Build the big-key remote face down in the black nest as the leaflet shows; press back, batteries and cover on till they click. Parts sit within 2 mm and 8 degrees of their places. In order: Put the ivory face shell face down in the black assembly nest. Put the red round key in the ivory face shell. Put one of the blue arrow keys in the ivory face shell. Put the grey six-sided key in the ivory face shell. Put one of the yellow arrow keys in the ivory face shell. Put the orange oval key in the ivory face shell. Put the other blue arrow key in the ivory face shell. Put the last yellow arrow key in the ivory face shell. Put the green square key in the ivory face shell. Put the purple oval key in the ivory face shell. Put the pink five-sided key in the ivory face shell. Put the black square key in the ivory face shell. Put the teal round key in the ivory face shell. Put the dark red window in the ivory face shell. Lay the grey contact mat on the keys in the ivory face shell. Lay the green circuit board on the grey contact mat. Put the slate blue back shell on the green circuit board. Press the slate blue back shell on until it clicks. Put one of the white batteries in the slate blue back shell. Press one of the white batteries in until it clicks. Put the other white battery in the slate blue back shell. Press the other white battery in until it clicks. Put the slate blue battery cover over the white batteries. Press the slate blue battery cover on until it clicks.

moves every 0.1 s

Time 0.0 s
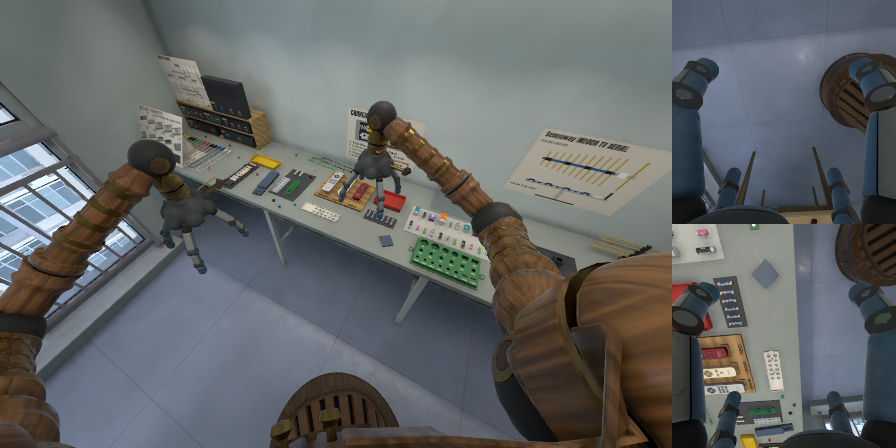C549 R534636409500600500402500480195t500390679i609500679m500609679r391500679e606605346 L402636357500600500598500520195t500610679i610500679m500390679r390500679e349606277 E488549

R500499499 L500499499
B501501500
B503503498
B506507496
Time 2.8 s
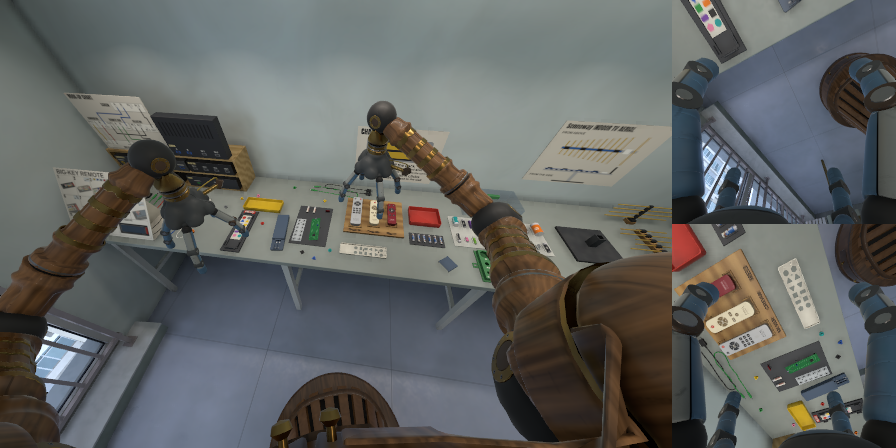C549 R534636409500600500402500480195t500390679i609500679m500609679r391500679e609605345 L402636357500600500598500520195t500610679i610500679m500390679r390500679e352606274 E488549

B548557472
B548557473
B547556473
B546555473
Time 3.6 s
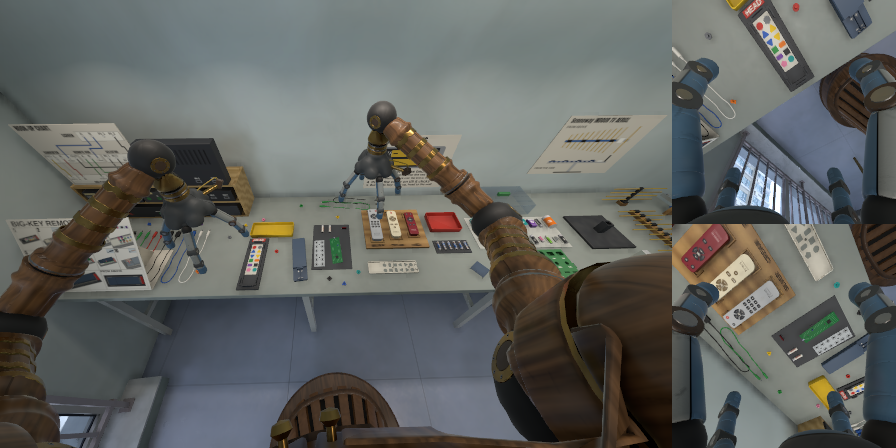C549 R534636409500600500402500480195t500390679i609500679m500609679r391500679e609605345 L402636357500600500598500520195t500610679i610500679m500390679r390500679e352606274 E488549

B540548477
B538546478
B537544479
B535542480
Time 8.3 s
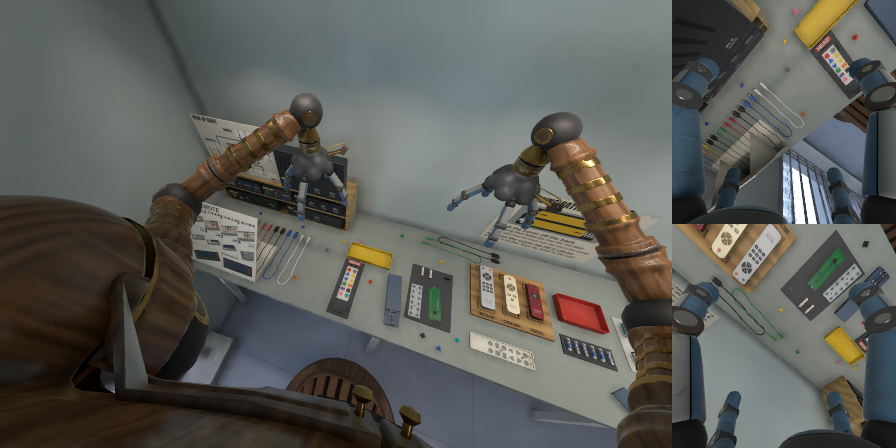C552 R623633367500600500406500534195t500390679i609500679m500609679r391500679e651603275 L483633391500600500594500466195t500610679i610500679m500390679r390500679e396604352 E520552

R499478498e499479502 L500479499e502479501
R499478499e499478503 L499479499e502479501
R500481499e499480502 L499481498e502480501
R500488499e498484501 L500487498e501484500
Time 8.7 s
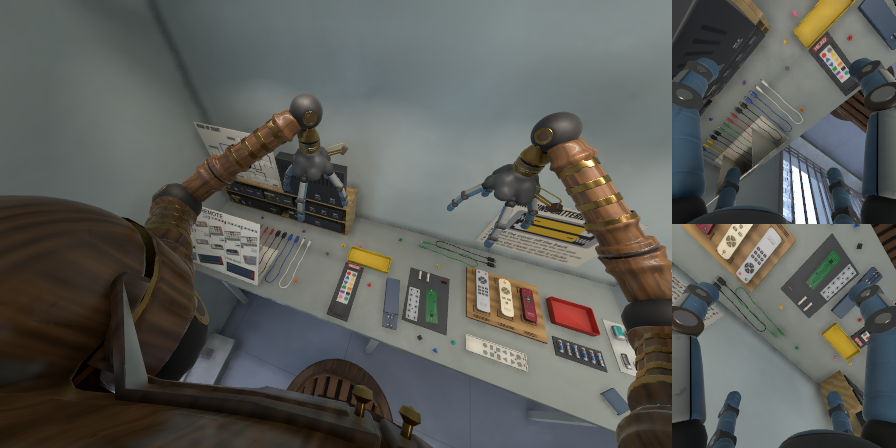C552 R623633367500600500406500534195t500390679i609500679m500609679r391500679e651603275 L483633391500600500594500466195t500610679i610500679m500390679r390500679e396605352 E520552

R500495498 L500494499
hold
R500499499
hold
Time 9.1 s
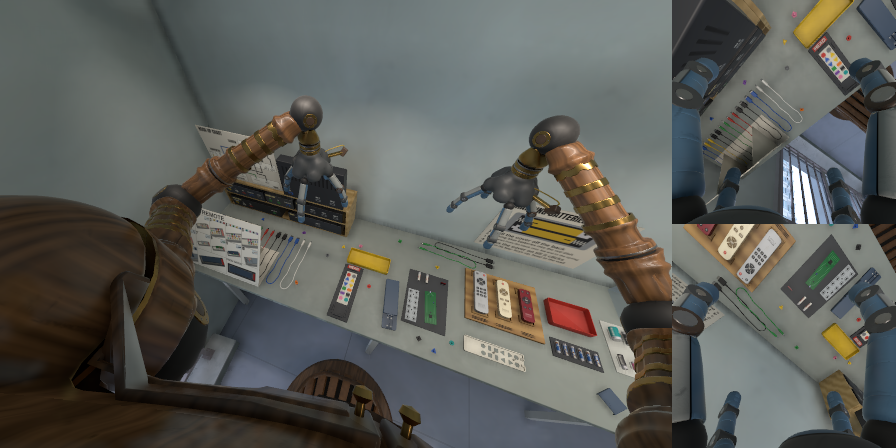C551 R623635367500600500406500534195t500390679i609500679m500609679r391500679e651604274 L483635392500600500594500466195t500610679i610500679m500390679r390500679e396605351 E520552

hold
L494500496501503500500e492490499
L486502494502507501500e480480496
L478502492502510501500e470472492
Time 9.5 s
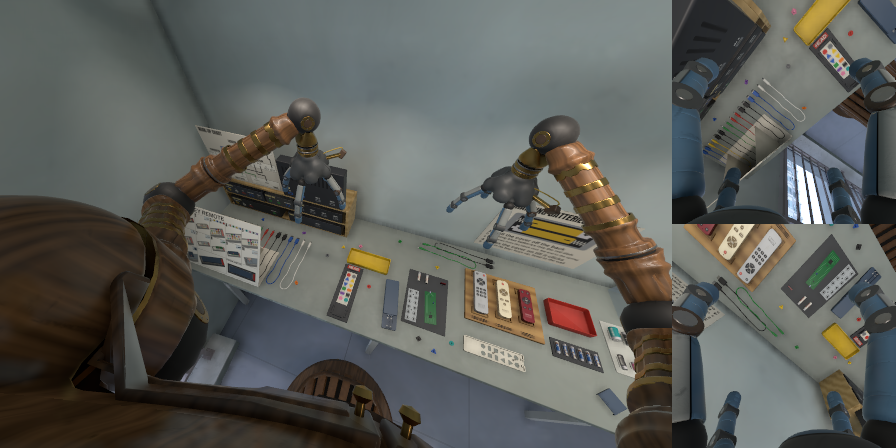C552 R623635366500600500406500534195t500390679i609500679m500609679r391500679e651604274 L480636391499600501592501461195t500610679i610500679m500390679r390500679e391601350 E520552

L473504491502512501500e464467488
L469505490503514501500e461463484
L468505489503515501500e462461481
L468505489503516501500e464460479
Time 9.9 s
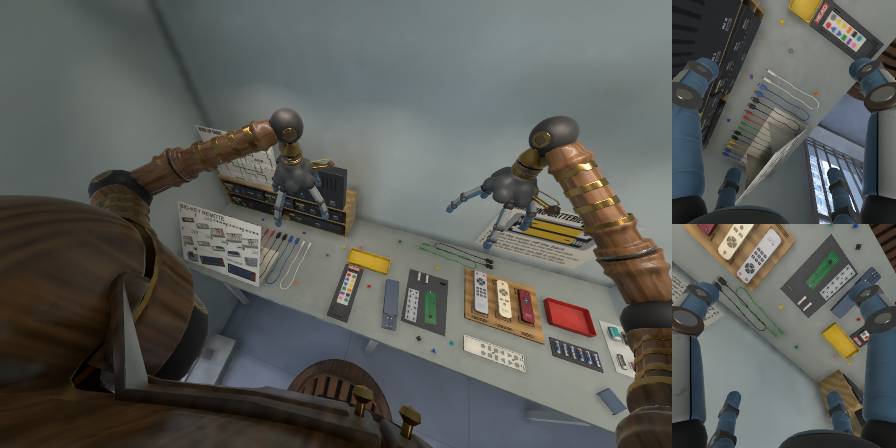C552 R623635367500600500406500534195t500390679i609500679m500609679r391500679e651604274 L468638387498600506582506443195t500610679i610500679m500390679r390500679e375585343 E520552

L468505489502516501500e468471476
L468506489502515501500e473488473
L468506490503515501500e475498471
L468507490503515501500e477501470
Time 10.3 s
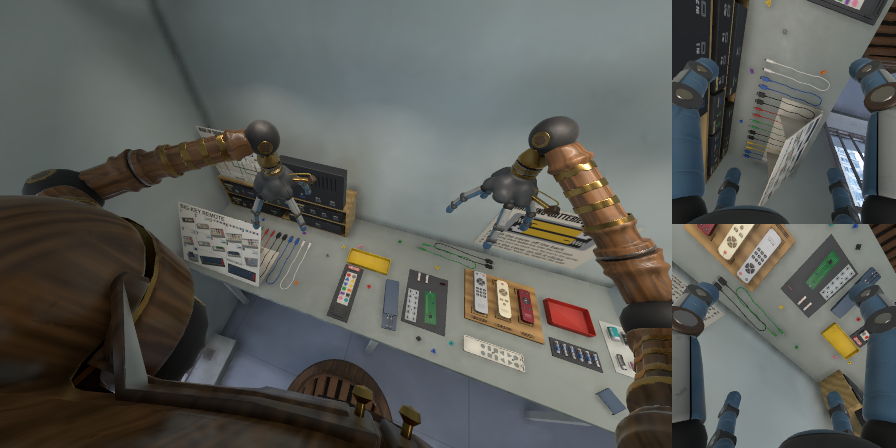C551 R623635367500600500406500534195t500390679i609500679m500609679r391500679e651604274 L454641383498599511565510425195t500610679i610500679m500390679r390500679e361577330 E520552

L469507490503516501500e478500468
L469506489503516502500
L469507489503515502500
L470507490504515502500
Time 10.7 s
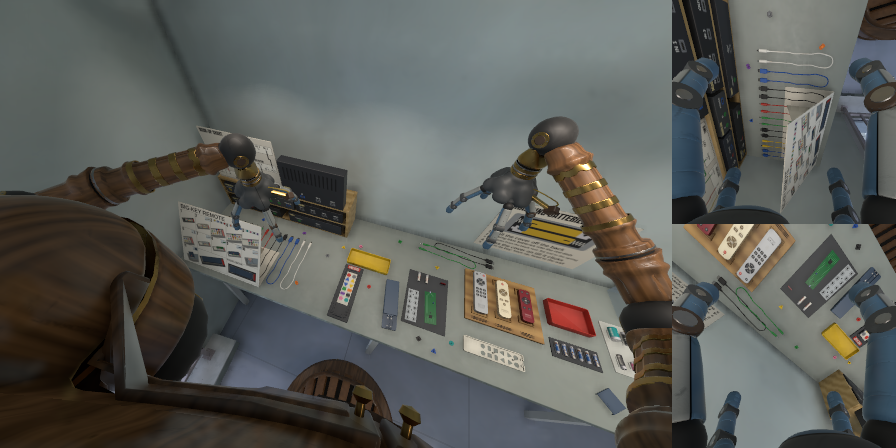C551 R623635367500600500406500534195t500390679i609500679m500609679r391500679e651605274 L440645379499599516545515412195t500610679i610500679m500390679r390500679e351578314 E520552

L470508490504515502500
L470508490503515501500
L471507490503515501500e486496464
L471507490503516502500e487494464
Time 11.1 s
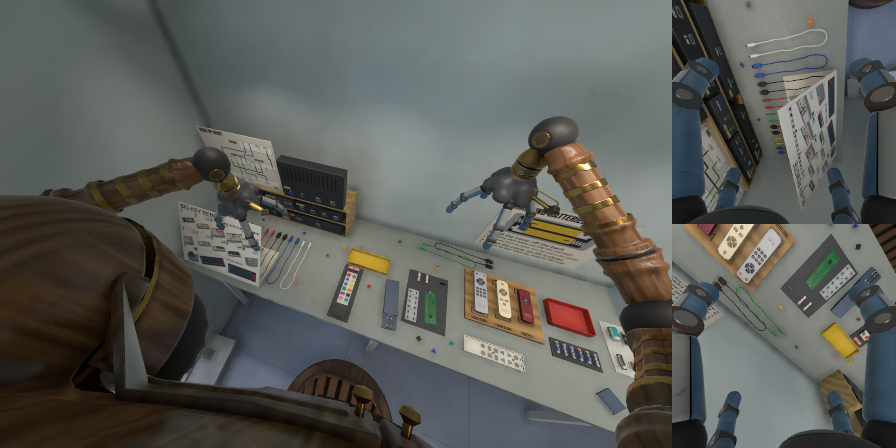C551 R623635367500600500406500534195t500390679i609500679m500609679r391500679e652604275 L427649376502598522523521405195t500610679i610500679m500390679r390500679e343577296 E520552

L472508490503516502500e489496464
L472508490504515502500e491496463
L473508491504514502500e492478470
L477506492503512503500e494450486
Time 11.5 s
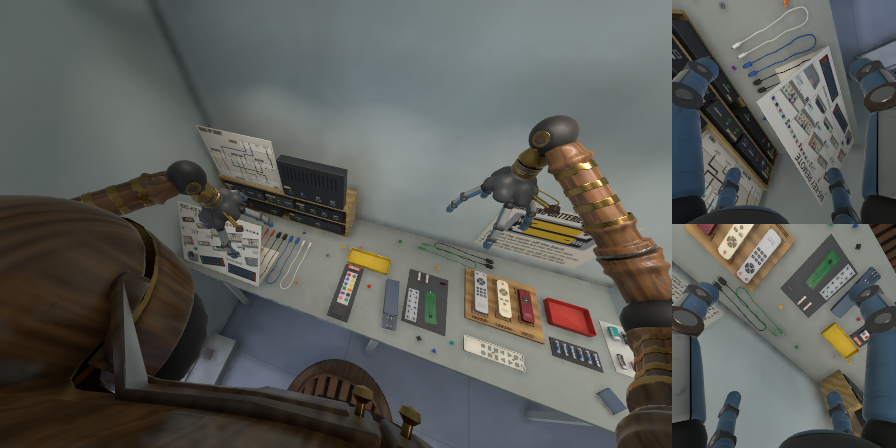C551 R623635367500600500406500534195t500390679i609500679m500609679r391500679e652604275 L415653373504596526499526404195t500610679i610500679m500390679r390500679e339572280 E520552

L482504493502510503500e498440498
L485503494502508502500e502446501
L482505494503509503500e504447500
L476506492504512504500e508445500
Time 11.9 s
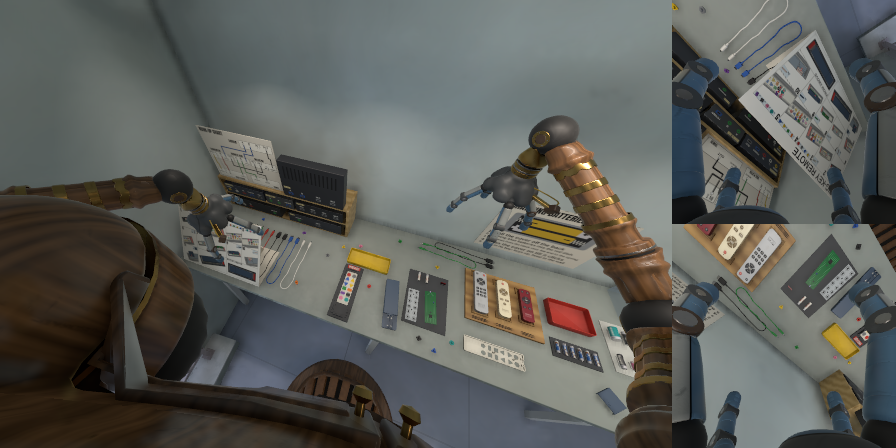C551 R623635367500600500406500534195t500390679i609500679m500609679r391500679e651604275 L406656371504596529483529406195t500610679i610500679m500390679r390500679e339547278 E520552

L473507490504515504500e510449499
L473508490504515504500e510459499
L473509491505515504500e509468500
L473509492505515505500e508475501
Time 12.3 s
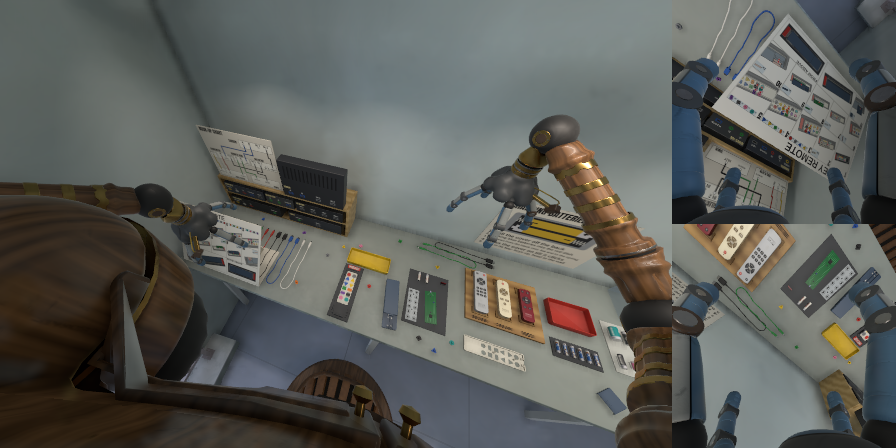C551 R623634367500600500406500534195t500390679i609500679m500609679r391500679e652604275 L395659368505594535460534415195t500610679i610500679m500390679r390500679e343528277 E520552

L474509491504514505500e506481501
L475510491504514505500e505486501
L474510491504514505500e504489501
L474511491504515504500e503493501
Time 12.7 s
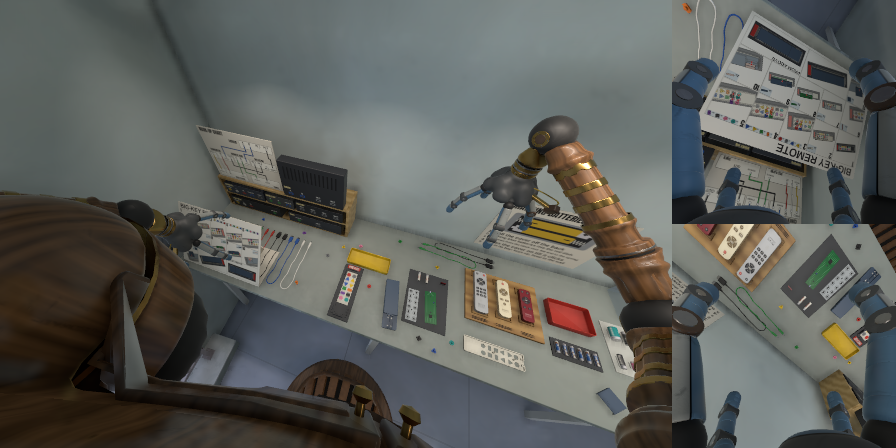C551 R623635367500600500406500534195t500390679i609500679m500609679r391500679e652604275 L383665364507592539440535428195t500610679i610500679m500390679r390500679e345521276 E520552

L474510492505515505500e502496500
L475510491505514505500
L477509492504513504500
L479508493503512504500e500501503
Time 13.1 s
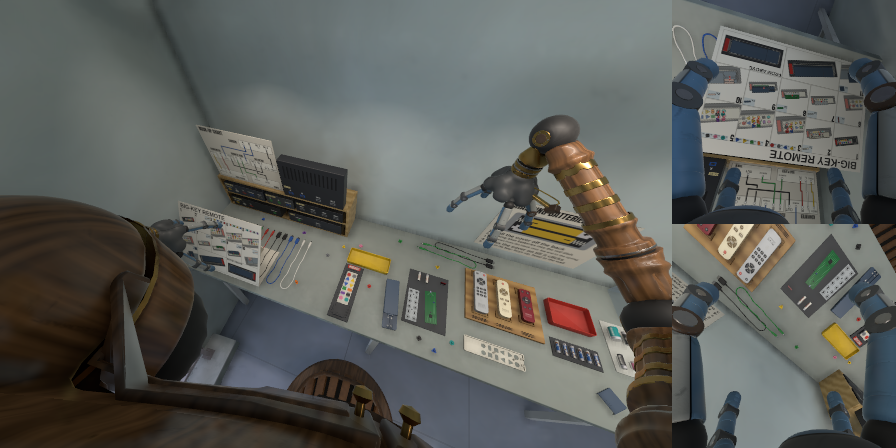C551 R623634367500600500406500534195t500390679i609500679m500609679r391500679e652604275 L372669362510589544423535446195t500610679i610500679m500390679r390500679e346520274 E520552

L484507494503510504500e500501504
L489504496502507503500
L494502497501504501500
hold
